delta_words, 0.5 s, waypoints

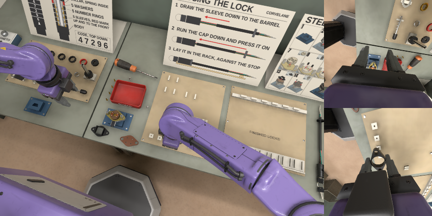R 33 707 160, -1 100 1, 27 0 96, 43. L -326 645 298, 0 100 0, 27 0 96, 51. Base. Camera 787, 0 93 36, 100 0 0

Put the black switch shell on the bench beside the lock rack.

R right 152 down 24 near 69 tipright 1 close 10 L right 0 tipaway 0 B500500500
